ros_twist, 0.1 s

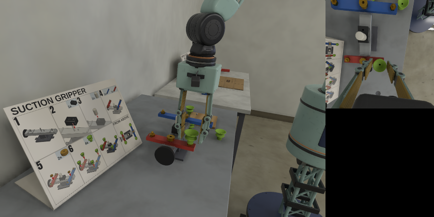R 524 -586 146, 0 0 -100, 8 100 0, 59. Base. Camera 1178 -485 500, -88 -28 -38, -33 94 6

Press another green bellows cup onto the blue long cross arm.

twist: {linear: {x: -0.007, y: 0.002, z: 0.111}, angular: {x: 0.00, y: 0.00, z: 0.00}}
gripper: {position: 0.059}
cmd_vel: {linear: {x: 0.000, y: 0.000}, angular: {z: 0.00}}
